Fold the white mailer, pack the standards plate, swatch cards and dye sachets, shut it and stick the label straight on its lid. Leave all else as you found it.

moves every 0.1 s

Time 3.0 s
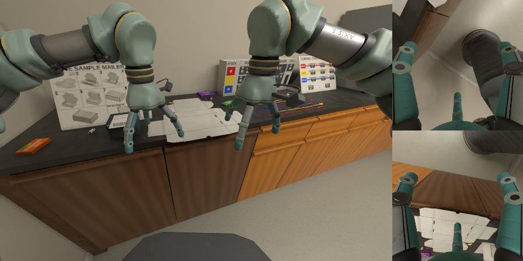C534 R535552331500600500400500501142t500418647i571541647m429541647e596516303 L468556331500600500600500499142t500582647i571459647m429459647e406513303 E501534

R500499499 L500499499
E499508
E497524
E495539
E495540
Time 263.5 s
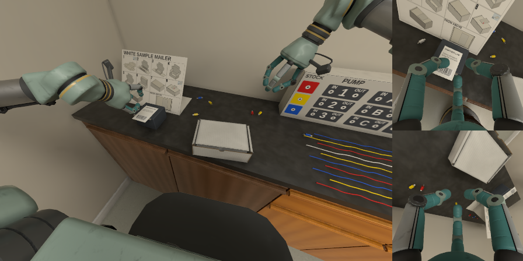C546 R566558364467594505407466515028t500477647i519511646m481511646e604521294 L438572366515562577580447528034t500525647i522487647m478488647e367538286 E513546

L472491507517531516500t500499500i499500500m501500500
L480493505512521511500
Li502499501
L499497499502503502500t500501500
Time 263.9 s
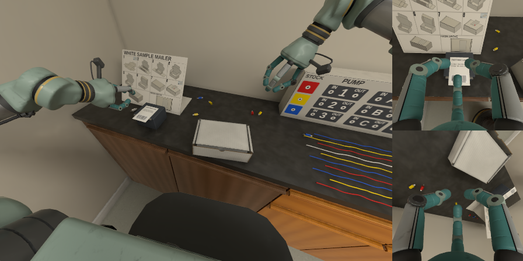C546 R566558364467594505407466515029t500477647i519511646m481511646e604521294 L431570368529553580590457496031t500523646i520488647m480488646e362550274 E513546

hold
hold
hold
hold
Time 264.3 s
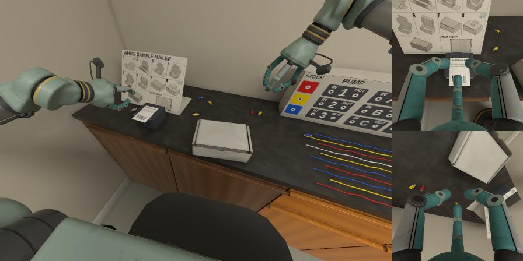C546 R566558364467594505407466515029t500477647i519511646m481511646e603521294 L431570368529553580591458495032t500524646i521488647m479488646e361550274 E513546

hold
R500498497
R500498497 L502498498
hold
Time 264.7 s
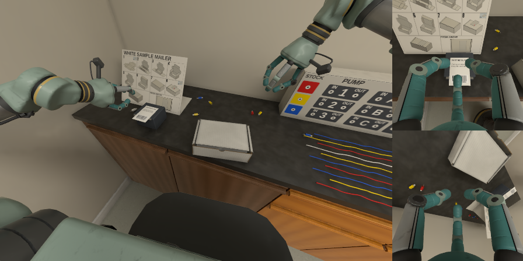C546 R566558364467594505407466515029t500477647i519511646m481511646e604521294 L431570368529553580591458495032t500524646i521488647m479488646e361550274 E513546

hold
hold
hold
B491500500
B477500500
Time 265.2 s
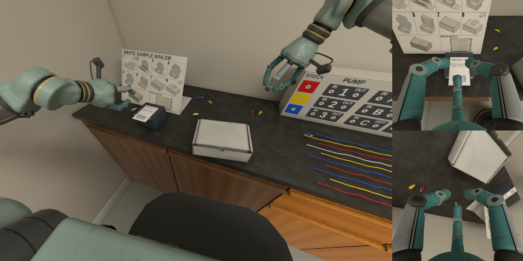C546 R566558363467594505407466515029t500477647i519511646m481511646e604520293 L431570368529554579591458495032t500524646i521488647m479488646e361550273 E513546

L500497495 B464500500
B460500500
L499495491 B467500500
B482500500
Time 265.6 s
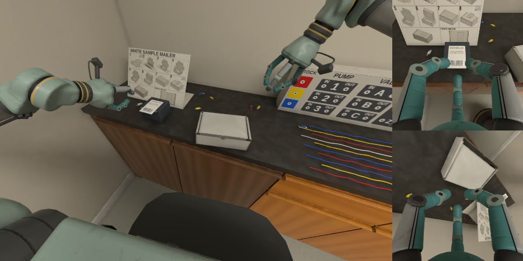C545 R566556364467594507407466514029t500477647i519511646m481511646e606521298 L431568368529552580590458495032t500524646i521488647m479488646e362551278 E513546

hold
hold
hold
hold
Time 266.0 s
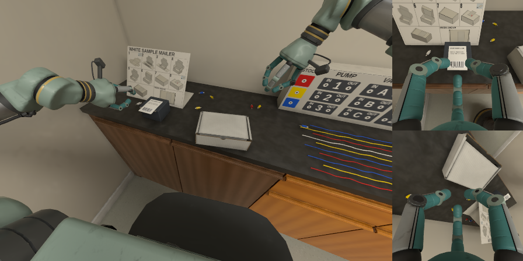C546 R566559364467594504407466515029t500477647i519511646m481511646e602521292 L431571368529554579591458496032t500524646i521488647m479488646e361549272 E513546

hold
hold
R500497494
hold
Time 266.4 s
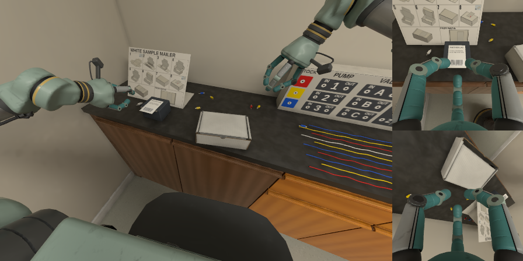C546 R566557364467594506407466515029t500477647i519511646m481511646e604521295 L431569368529552580591458495032t500524646i521488647m479488646e361550275 E513546

L502501504499500500500
hold
hold
R501498496
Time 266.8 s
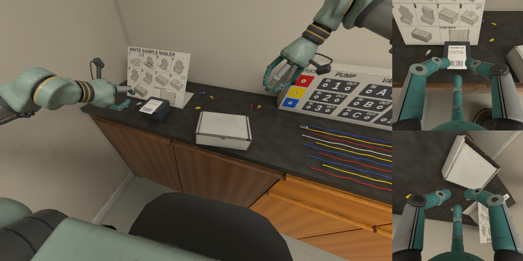C546 R566558364467594505407466515029t500477647i519511646m481511646e604521293 L431570368529553579591458495032t500524646i521488647m479488646e361550274 E513546

R500502496e497505502 L500501496e501502502
R501510497e496512503 L500509498e501509503
R501520499e496522503 L501520500e501518503
R501528500e497529503 L501527500e501525503
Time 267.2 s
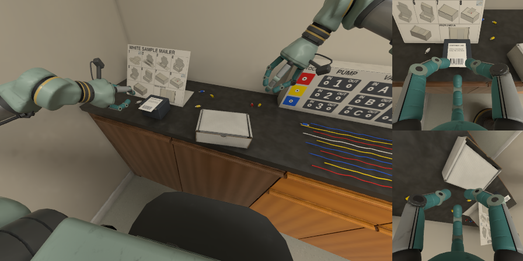C546 R566558364467594505407466515029t500477647i519511646m481511646e604520294 L431570368529553580591458495032t500524646i521488647m479488646e361549274 E513546

R500532499e499532503 L501532500e501528502
R500531498e500531502 L501530498e500527501
R501526497e499528502 L501526498e501525502
R501524497e498526502 L501523497e501523502
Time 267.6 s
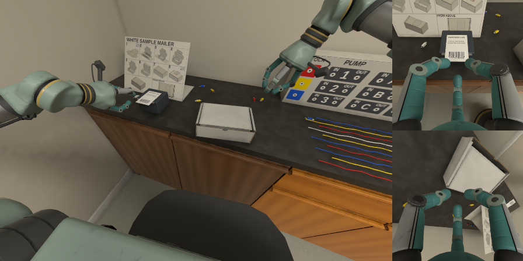C546 R566560364467594505407466515029t500477647i519511646m481511646e604521294 L431572368529553580591458495032t500524646i521488647m479488646e361549274 E513546

R501523498e497526502 L501523498e501523503
R501524499e497526503 L501523499e501523502
R501522499e496524503 L501521499e501522503
R500520498e496523502 L500519499e501521503
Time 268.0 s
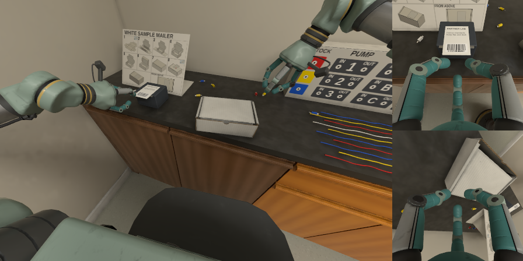C546 R566560364467594505407466515029t500477647i519511646m481511646e604521294 L431572368529553580591458495032t500524646i521488647m479488646e361549274 E513546

R500514498e495519502 L500513498e501519503
R500507498
R501501498 L501501498
hold
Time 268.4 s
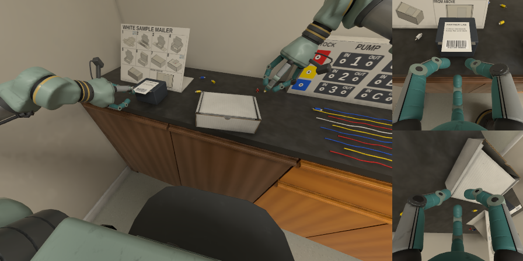C546 R566558364467594505407466515029t500477647i519511646m481511646e604521294 L431570368529553580591458495032t500524646i521488647m479488646e361550274 E513546

hold
hold
hold
L505506514
L510511529
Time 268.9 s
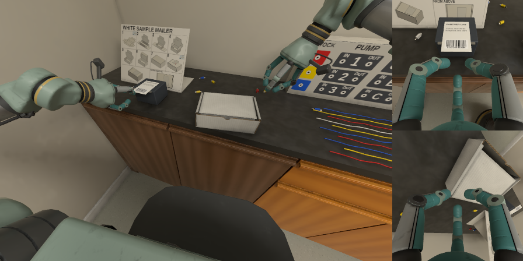C546 R566558364467594505407466515029t500477647i519511646m481511646e604521294 L431570369529553580590458495032t500524646i521488647m479488646e362550275 E513546

L513512536
L512506532
L511501526
L510499523
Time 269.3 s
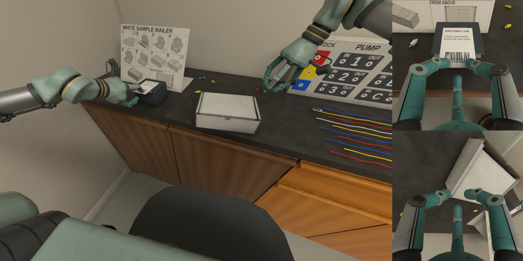C546 R566558364467594505407466515029t500477647i519511646m481511646e604521294 L435574381529553579591458495032t500524646i521488647m479488646e366543285 E513546

L507499515
L504498507
hold
L501498498
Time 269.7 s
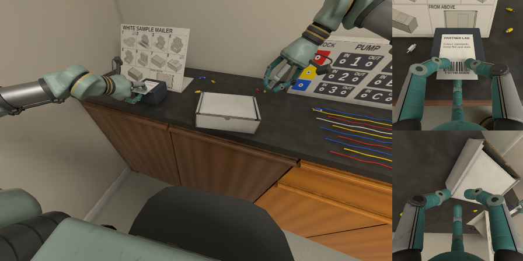C546 R566558364467594505407466515029t500477647i519511646m481511646e604521294 L437574386529553580591458495032t500524646i521488647m479488646e368542289 E513546

hold
Lt500496500i496502500m503502500
Li496503500m504502500
Lt500496500i495503500m504503500
Lt500496500i495503500m504503500
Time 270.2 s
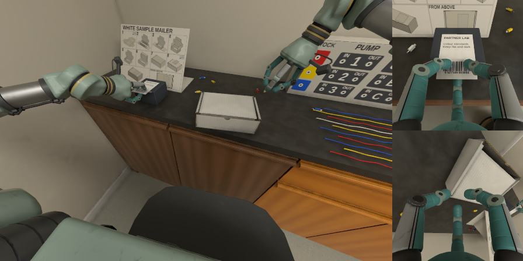C546 R566558364467594505407466515029t500477647i519511646m481511646e604521294 L437574385529553580591458495025t500521646i518490647m482489647e368542289 E513546

Lt500496500i495503500m504503500
Lt500496500i495503500m504502500
Lt500496500i495503500m505502500
Lt500496500i495503500m505502500
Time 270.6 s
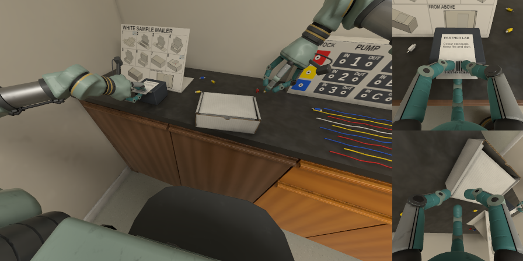C546 R566558364467594505407466515029t500477647i519511646m481511646e604521294 L437574385529553580591458495015t500516646i512493647m486492647e368542289 E513546

Lt500496500i495503500m505503500
Lt500496500i494503499m505503499
Lt500496500i493503499m505503499
Lt500495500m506503499
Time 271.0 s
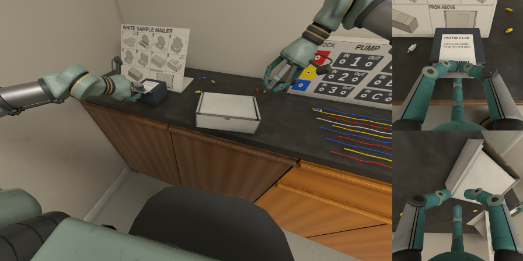C546 R566558364467594505407466515029t500477647i519511646m481511646e604521294 L437574385529553580591458495005t500511647i510497648m490495647e368542289 E513546

Lt500495500m501501499
Lt500495500
Lt500494496i488505493m510506494
Lt500483489i474513481m525515483
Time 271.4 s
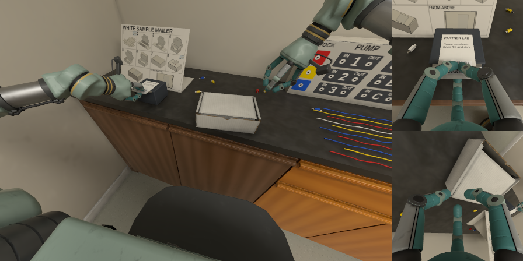C546 R566558364467594505407466515029t500477647i519511646m481511646e604521294 L437574386529553580591458495003t500508647i508497648m489494648e368542289 E513546

Lt500474480i464519466m536521468
Lt500471478i462519462m536521465
L500501498
L500492500
